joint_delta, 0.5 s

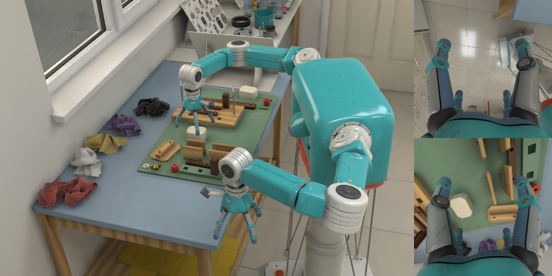R joints 70 56 -57 96 85 -96 45, 493 -262 143, 0 0 -100, 99 12 0, 126, tips 0 -72 124, 72 0 123, 0 72 123, -73 0 123. L joints 66 92 -53 117 -77 92 -18, 384 397 218, 0 0 -100, 51 -86 0, 126, tips 0 73 123, 73 0 123, 0 -73 123, -73 0 123. Torso joints 406. Base. Camera 460 1419 1224, -1 -82 -57, -100 5 -6

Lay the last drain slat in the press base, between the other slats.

R533389489484474481792500t500500500i500500500m500500500r500500500 B500500500
